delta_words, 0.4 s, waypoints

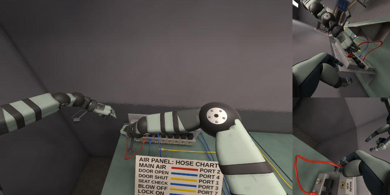R -106 530 344, 10 96 25, -88 -3 47, 0, tips 13 35 105, 20 42 106, 5 39 106, -8 35 50. L -210 434 405, 16 94 29, -99 14 10, 26, tips 13 -13 104, 13 -66 106, 5 -37 62, -8 -34 55. Base. Camera 1597, 0 58 82, 100 0 0

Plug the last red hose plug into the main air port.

R right 1 up 13 near 5 tipaway 10 ccw 7 tipright 2t500507498i499498499m500496498r500500500 L right 0 open 1t500500500i500500500m500501499r500500500 B500500500
